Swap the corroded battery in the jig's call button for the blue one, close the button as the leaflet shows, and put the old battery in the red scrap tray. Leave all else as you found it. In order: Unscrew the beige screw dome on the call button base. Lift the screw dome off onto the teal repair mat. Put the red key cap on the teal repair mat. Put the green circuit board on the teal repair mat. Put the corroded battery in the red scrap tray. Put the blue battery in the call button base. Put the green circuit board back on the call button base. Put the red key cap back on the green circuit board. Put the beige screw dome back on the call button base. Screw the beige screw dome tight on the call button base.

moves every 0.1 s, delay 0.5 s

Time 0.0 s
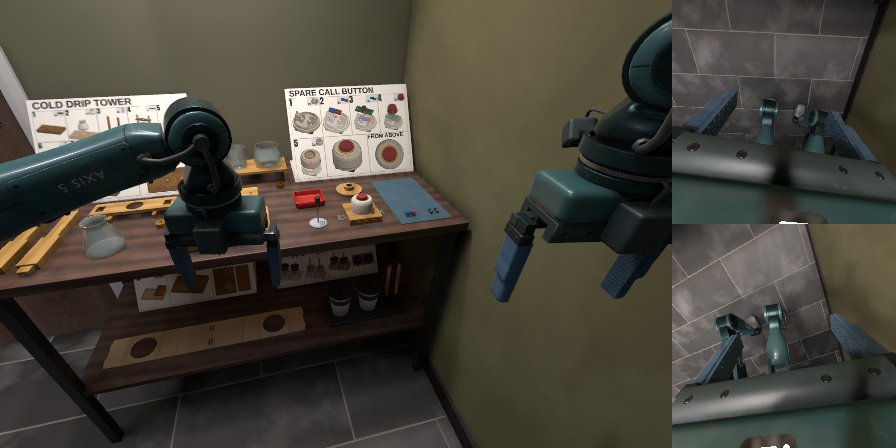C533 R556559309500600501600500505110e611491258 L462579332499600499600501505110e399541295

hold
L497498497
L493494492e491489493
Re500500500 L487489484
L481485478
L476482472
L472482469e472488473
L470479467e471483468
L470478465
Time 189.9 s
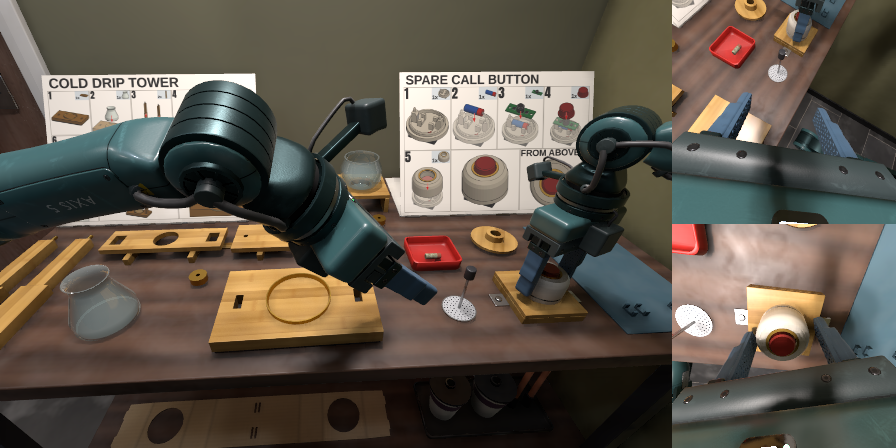C534 R576582334499600500592501538068e620518273 L517556313565571528539501408078e409537301

hold
R500500500500500500493
R500500500500500500504
hold
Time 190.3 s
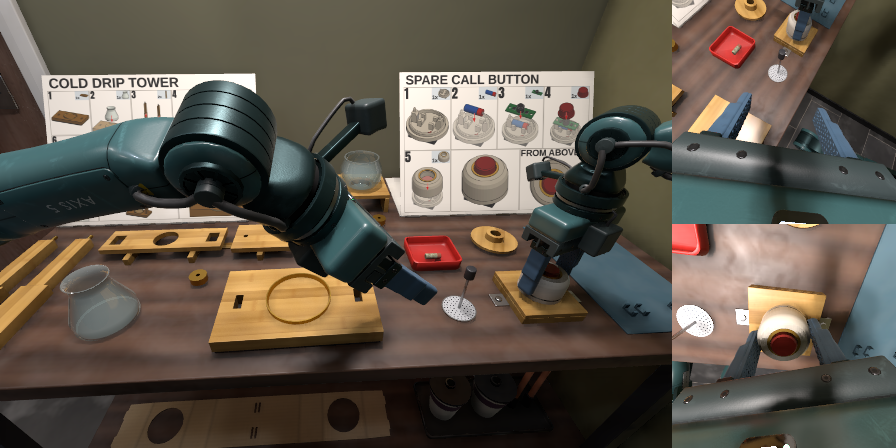C534 R576582334499600501592501538058e619518273 L517556313565571528539501408078e409537301

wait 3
R500500500500504500500
R500500500500509500500
R500500500500514500500
R500500500500517500500
R500499501500519500500
R500499501500520500500
R501499501500520500500e500501500
R501500501500520500500
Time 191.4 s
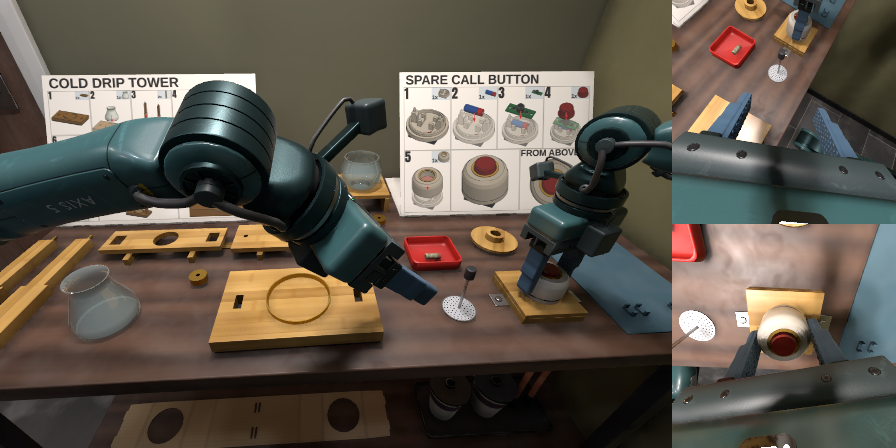C534 R576582334499600501596501527058e619517273 L517556313565571528539501408078e409537301

R500500500501520500500
R500500500501520499500
R500500500500519499500
R500500500500520500500
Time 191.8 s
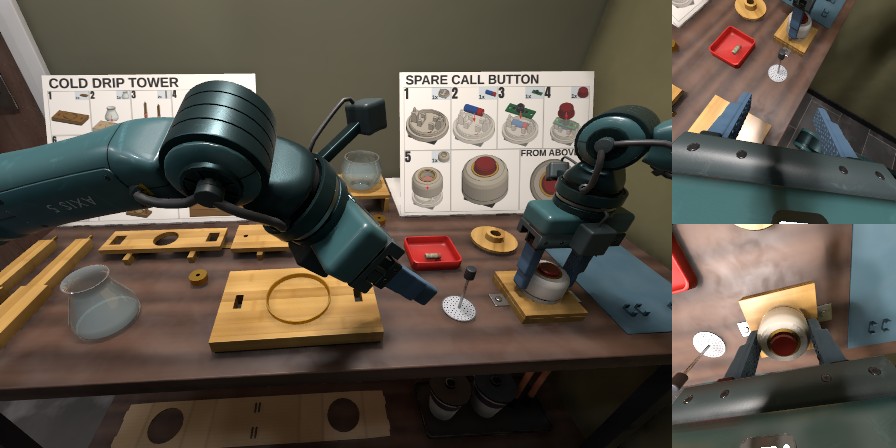C534 R576582334499600500600501499058e619516273 L517556313565571528539501408078e409537301

R501500501500520500500
R501500501500519500500
R500500501500520500500
R500500501500520500500e501501500
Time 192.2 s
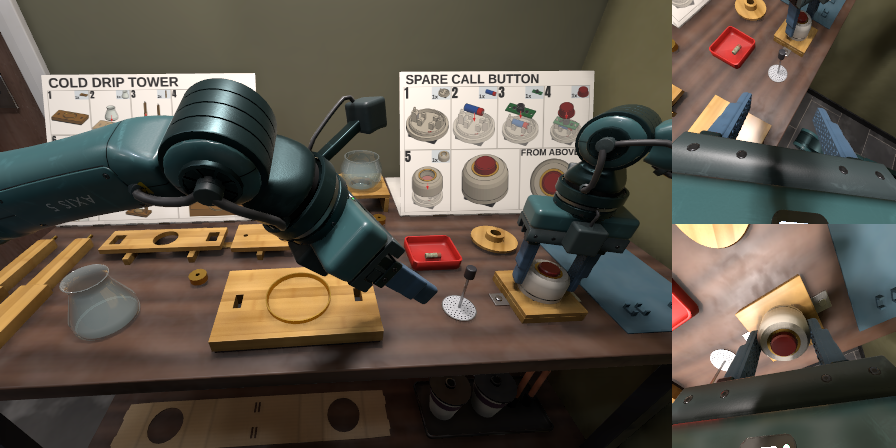C534 R576582334500600501595500470058e619515273 L517555313565571528539501408078e409537301

R500500500500520500500
R501500500501519500500
R501501500501519500500
R501501500500520500500
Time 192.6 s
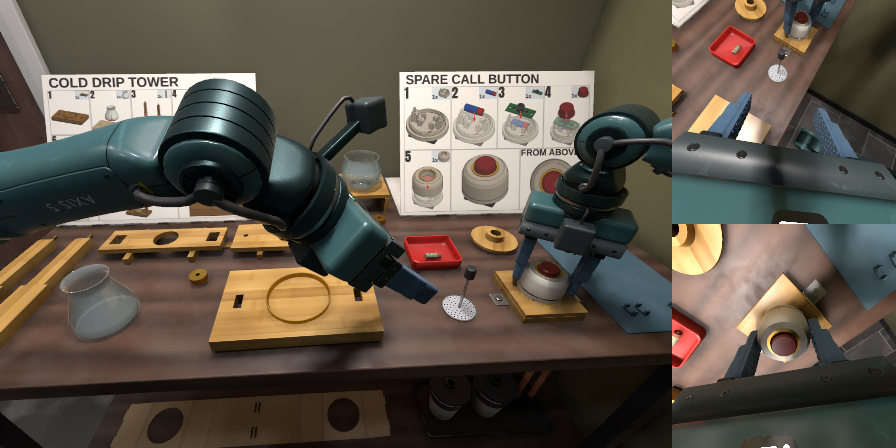C534 R576582334500600500583500444058e618514273 L517556313565571528539501408078e409537301

R501500501500520500500 L500500500
R501500501500520499500
R501500500500520499500
R501500500500520499500
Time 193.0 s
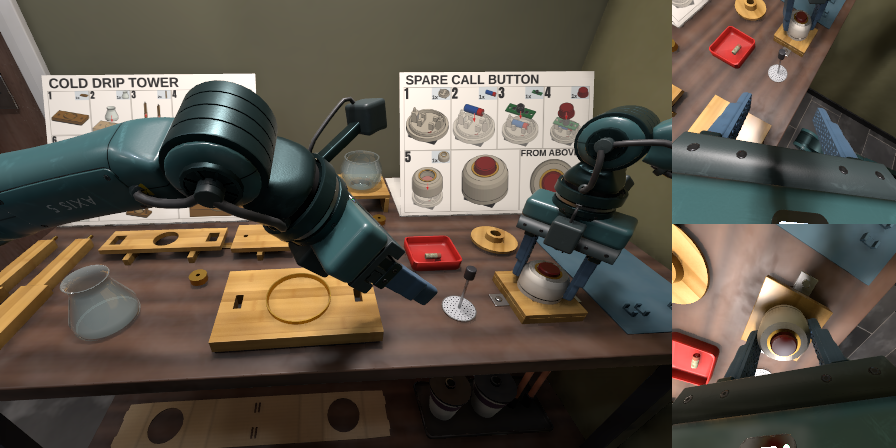C534 R576583334500600501563501423058e618514272 L517556313565571528539501408078e409537301

R501500500500519500500
R501500500500519500500
R501500500500520500500e500500500
R501500500500520499500
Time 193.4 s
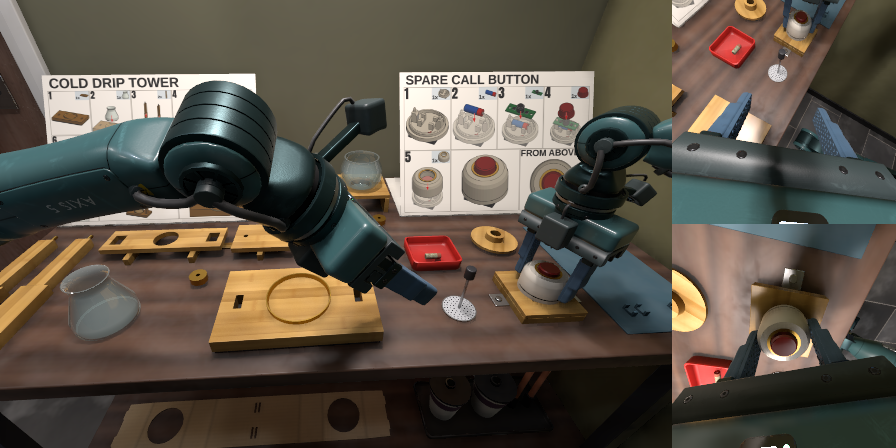C534 R576583334500600501538500408058e618513273 L517556313565571528539501408078e409537301

R501500500500519499500
R501500500500519499500
R501500500500519500500
R501501500500520500500
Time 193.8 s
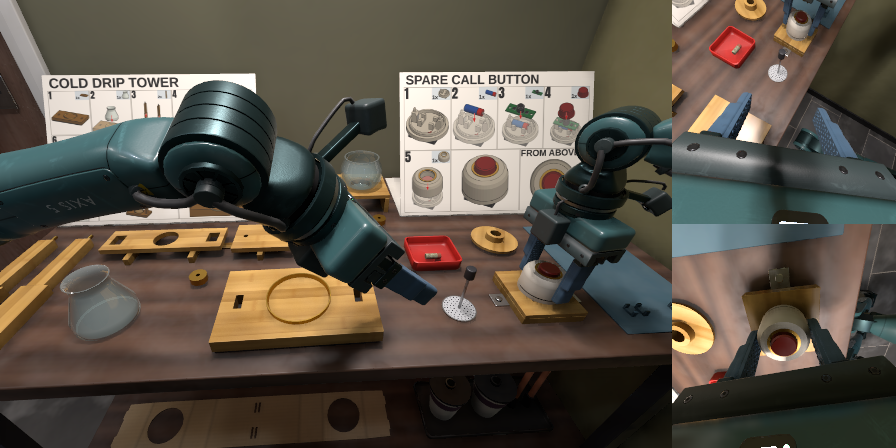C534 R577583334500600500510500401058e617512272 L517556313565571528539501408078e409537301

R501501500500520499500
R501501500500519499500
R501501500500519500500e500500500
R501501500500520500500
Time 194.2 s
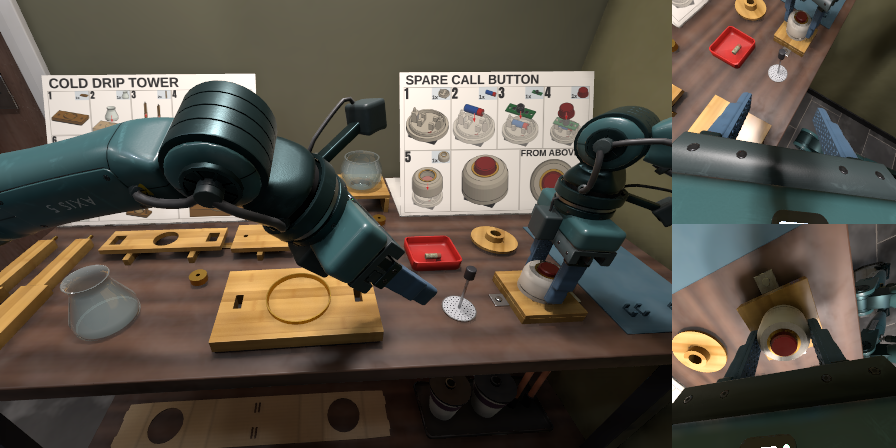C534 R577583333500600500482500402058e617511272 L517556313565571528539501408078e409537301

R501501500500520499500
R501501500500520499500
R501501500500520500500
R501501500500519500500
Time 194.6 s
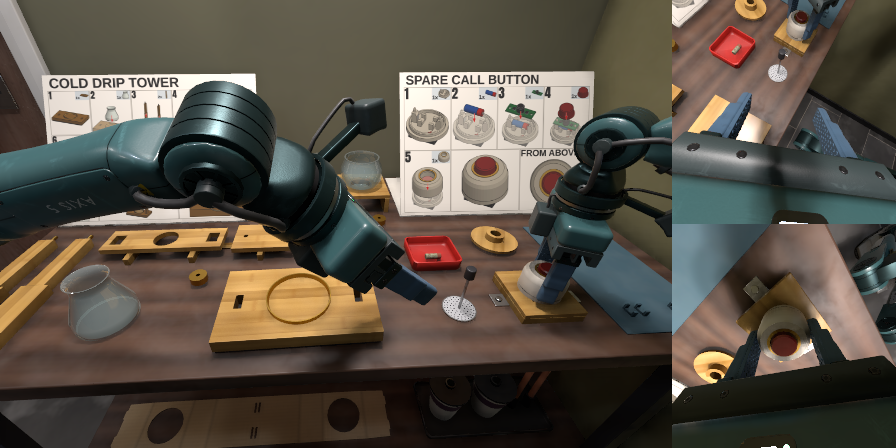C534 R577583333500600500454500411058e616510272 L517556313565571528539501408078e409537301

R501501500500519500500
R500501500500519499500
R500501500500520499500
R500501500500520500500e499499500
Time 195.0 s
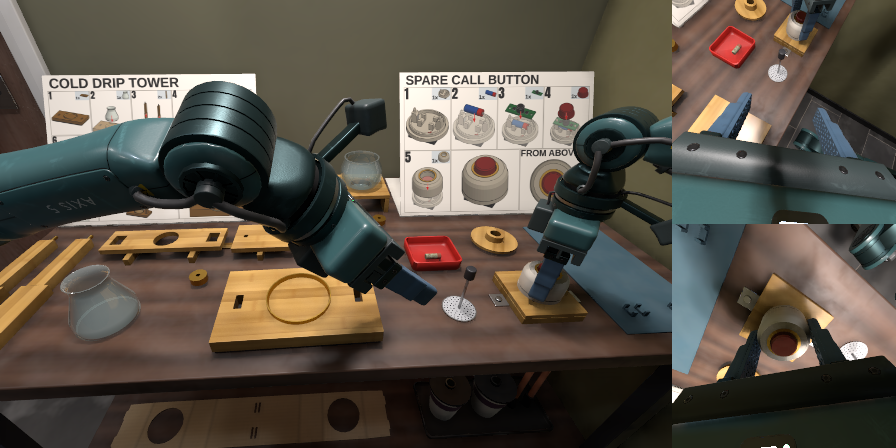C534 R576583333500600500430500428058e615509272 L517556313565571528539501408078e409537301

R500501500500520500500
R500501500500520500500
R501501500500520500500
R501501500500519500500
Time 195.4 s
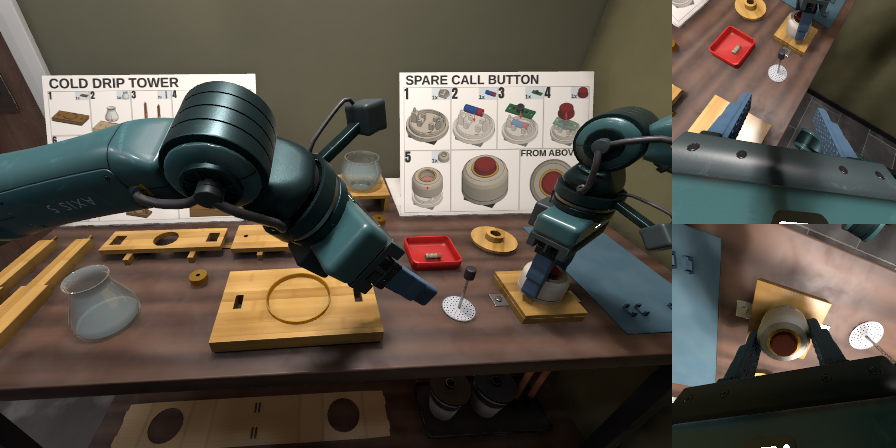C534 R576583333501600500413501451058e614507273 L517556313565571528539501408078e409537301

R501501500500519500500
R501501500500519500500
R501501500500520500500
R501501500500520500500e499498500
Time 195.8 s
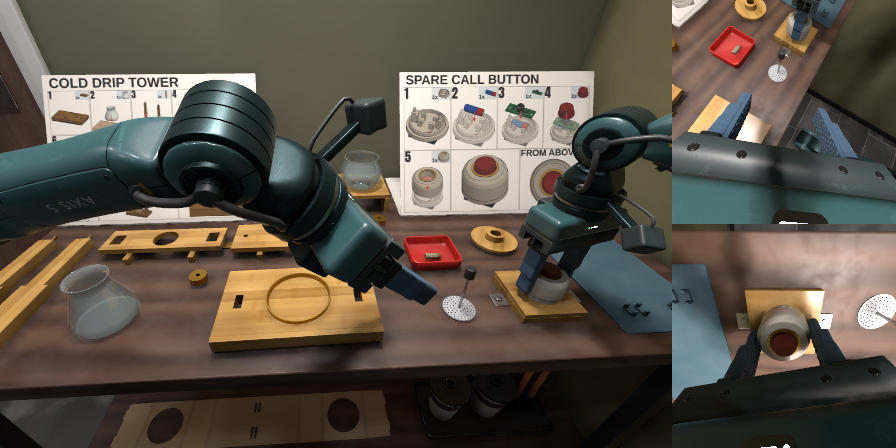C534 R576583333500600499402500478058e613505272 L517556313565571528539501408078e409537301

R501501500500520499500
R501502500500520499500
R501501500500519500500
R501501500500519500500
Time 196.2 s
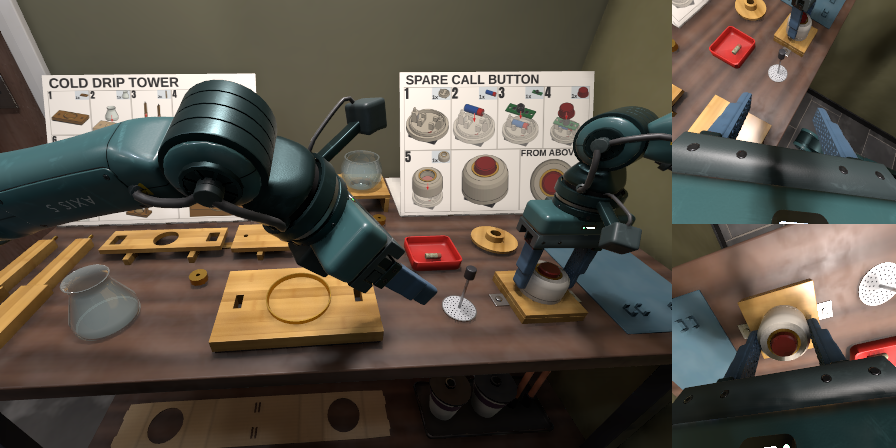C534 R576583333500600499400500507058e612504272 L517556313565571528539501408078e409537301

R501501500500520500500
R501501500500520499500
R501501500500520499500
R501501500500519499500e498498500
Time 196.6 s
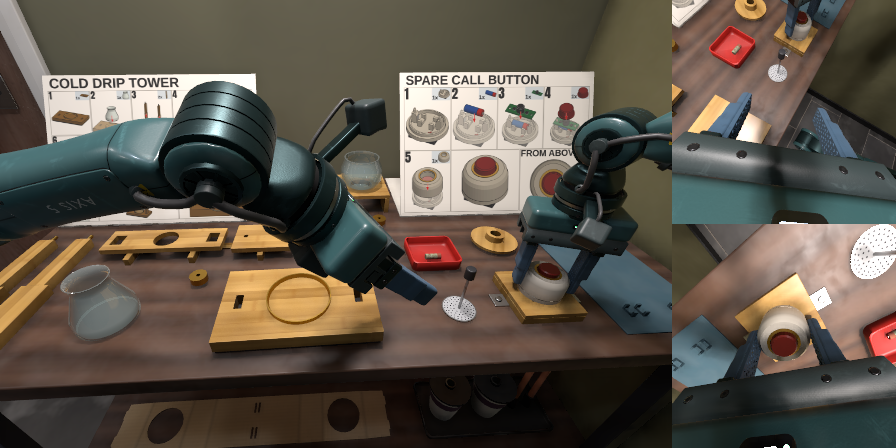C534 R576583333500600499406500535058e611502272 L517556313565571528539501408078e409537301

R501501500500515500500
R501501500500511500500
R500501500500506500500
hold
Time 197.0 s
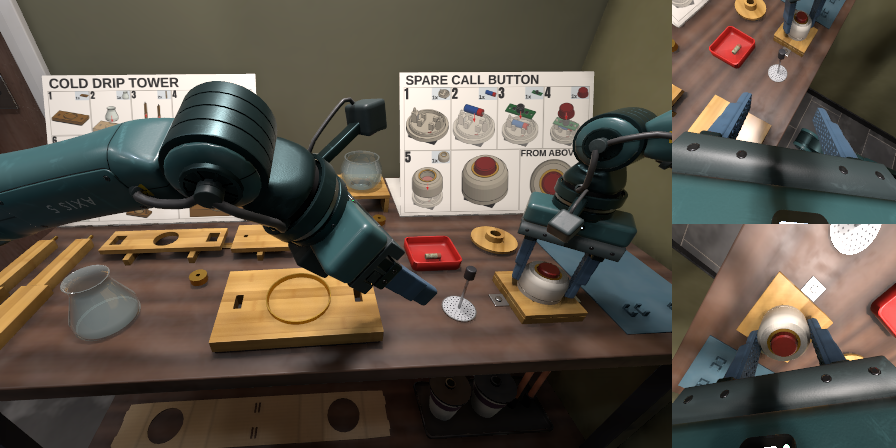C534 R576583333500600499421500561058e609500272 L517556313565571528539501408078e409537301

hold
R501501500500503500500
R501501500500507500500
R501501500500512500500
